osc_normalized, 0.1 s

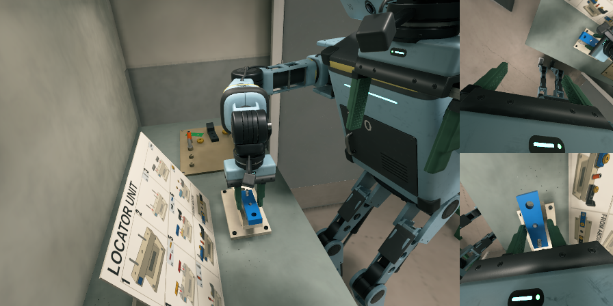R 515 38 960, 1 -2 -100, 98 -20 1, 42. L 432 292 1239, 0 0 -100, 0 -100 0, 110. Base. Camera 721 501 1407, -28 -81 -51, -93 36 -5

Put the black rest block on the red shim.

[-0.003, -0.009, 0.059, 0.000, 0.000, 0.000, 0.24, 0.000, 0.000, 0.000, 0.000, 0.000, 0.000, -1.00, 0.000, 0.000, 0.000]
